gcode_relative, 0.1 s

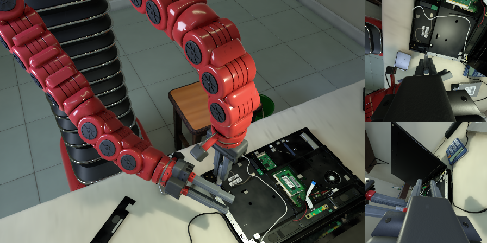R 760 172 112, 77 61 -16, 13 -40 -91, 24. L 692 198 122, 0 -2 -100, 93 36 -1, 10. Camera 1018 -49 763, -60 27 -75, 43 91 -1

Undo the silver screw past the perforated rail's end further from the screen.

T2 G91 G1 X0.1 Y0.5 Z0.0 A-0.1 B0.1 C10.0 S0.0
